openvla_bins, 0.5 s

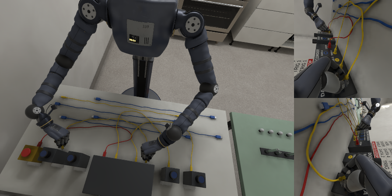R -452 250 754, -14 90 41, 99 16 -1, 0, tips 4 36 124, 18 52 125, 7 45 63, -10 43 55, -22 42 50. L -2 324 745, -14 92 35, 99 16 -1, 0, tips 15 -37 125, 17 -57 126, 6 -45 62, -10 -43 56, -22 -42 51. Base. Camera 850, 7 -48 -87

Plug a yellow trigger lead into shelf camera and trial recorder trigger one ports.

129 123 131 128 128 128 0 126 126 129 128 130 129 128 128 129 128 128 128 129 127 129 128 128 128 128 128 128 0 128 127 128 127 127 128 128 128 128 128 128 128 128 128 128 128 128 128
